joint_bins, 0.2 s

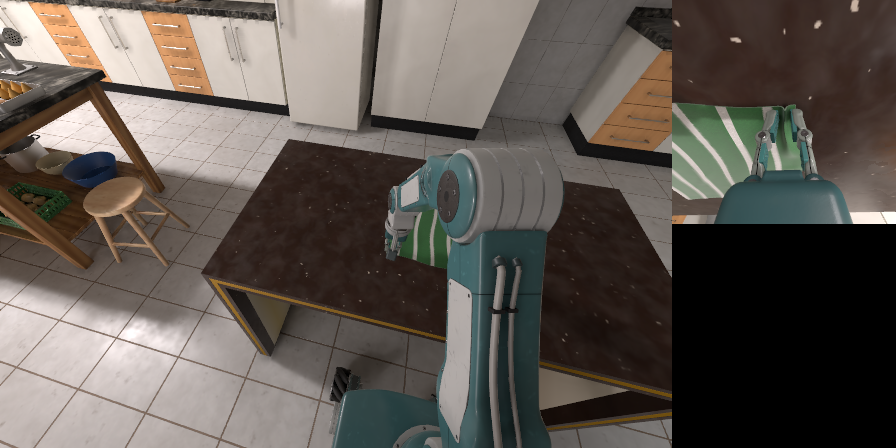R joints -15 38 104 0 37 15, 508 133 13, 1 0 -100, 0 100 0, 14. Base. Camera 16 175 678, 62 16 -77, 25 -97 0

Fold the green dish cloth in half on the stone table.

130 126 129 128 129 125 33 128 128 128
